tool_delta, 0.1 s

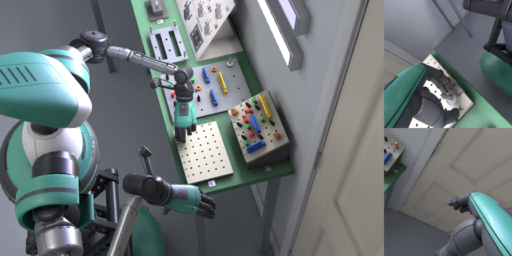R -70 1311 603, 0 100 0, 99 0 14, 96, tips 15 -12 123, 21 106 124, 4 106 125, -13 107 122, -28 104 102. L -110 1624 1038, -1 100 -1, 2 1 100, 35, tips 15 -22 124, 24 -72 125, 6 -72 125, -10 -40 65, -22 -40 58. Base. Camera 1652, -4 84 55, 100 4 0

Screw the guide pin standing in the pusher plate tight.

R499500500t500500500 L500500500501499445500t500500500i500499500r500500501l500500501 B500500500
